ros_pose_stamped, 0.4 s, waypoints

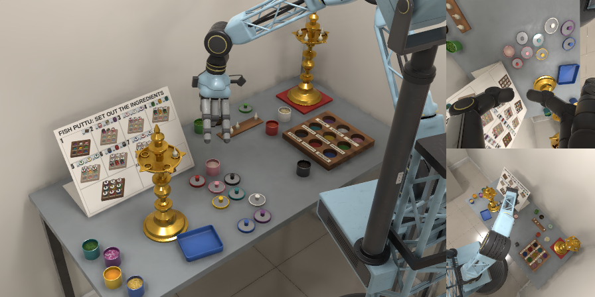R 550 440 271, -1 16 -99, -100 8 2, 21, tips 0 -24 158, 30 123 159, 0 21 160, -30 124 157. Base. Camera -792 842 1284, 74 -25 -63, -32 -95 0
pose: {position: {x: 0.5504, y: 0.4404, z: 0.2712}, orientation: {x: -0.676, y: 0.732, z: 0.061, w: 0.051}}
gripper: {position: 0.0213}
thumb: {thumb_x: 0.0000, thumb_y: -0.0237, thumb_z: 0.1581}
index: {index_x: 0.0303, index_y: 0.1230, index_z: 0.1586}
middle: {middle_x: 0.0000, middle_y: 0.0209, middle_z: 0.1604}
ring: {ring_x: -0.0303, ring_y: 0.1243, ring_z: 0.1567}
base: {forward: 0.0000, left: 0.0000, turn_left: 0.000}

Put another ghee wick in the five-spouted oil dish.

pose: {position: {x: 0.6540, y: 0.3529, z: 0.2014}, orientation: {x: -0.694, y: 0.716, z: 0.055, w: 0.050}}
gripper: {position: 0.0212}
thumb: {thumb_x: 0.0000, thumb_y: -0.0233, thumb_z: 0.1581}
index: {index_x: 0.0303, index_y: 0.1248, index_z: 0.1568}
middle: {middle_x: 0.0000, middle_y: 0.0210, middle_z: 0.1603}
ring: {ring_x: -0.0303, ring_y: 0.1238, ring_z: 0.1572}
